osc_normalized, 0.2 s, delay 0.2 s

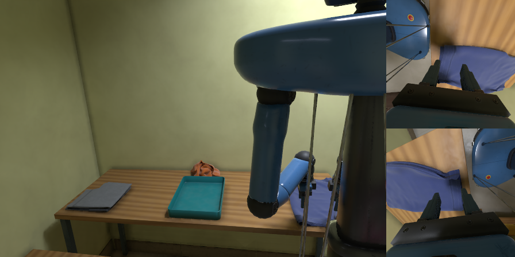R 331 -61 118, 22 6 -97, -98 1 -22, 50. L 330 72 120, 21 -5 -98, 98 1 21, 50. Base. Camera -722 258 746, 93 27 -25, 26 -96 -7

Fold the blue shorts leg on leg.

[0.000, 0.000, 0.000, 0.000, 0.000, 0.000, -0.07, 0.000, 0.000, 0.000, 0.000, 0.000, 0.000, -0.05, -0.011, -0.036, 0.024]
